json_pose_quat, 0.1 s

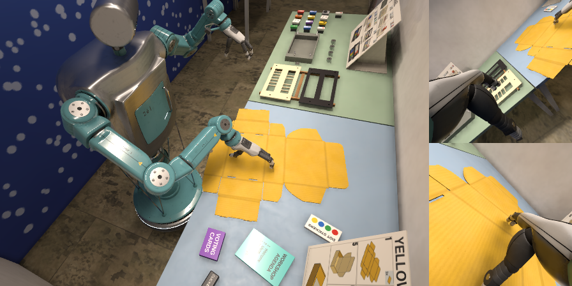R 553 -1 789, 3 0 -100, 100 2 3, 96, tips 15 -36 106, 21 130 107, 4 129 109. L 342 452 969, 0 0 -100, -100 0 0, 96, tips 15 12 123, 21 -106 124, 4 -106 125. Base. Camera 728 -561 1590, -33 57 -75, 91 39 -11
{"right": {"position": [0.553, -0.001, 0.789], "rotation": [0.009, 0.700, 0.714, 0.009], "gripper": 0.096, "thumb": [0.015, -0.036, 0.106], "index": [0.021, 0.130, 0.107], "middle": [0.004, 0.129, 0.109]}, "left": {"position": [0.342, 0.452, 0.969], "rotation": [0.000, 0.707, -0.707, 0.000], "gripper": 0.096, "thumb": [0.015, 0.012, 0.123], "index": [0.021, -0.106, 0.124], "middle": [0.004, -0.106, 0.125]}, "base": [0.000, 0.000, 0.000]}

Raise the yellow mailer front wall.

{"right": {"position": [0.571, 0.002, 0.795], "rotation": [0.015, 0.679, 0.733, 0.014], "thumb": [0.015, -0.037, 0.106], "middle": [0.004, 0.130, 0.109]}}
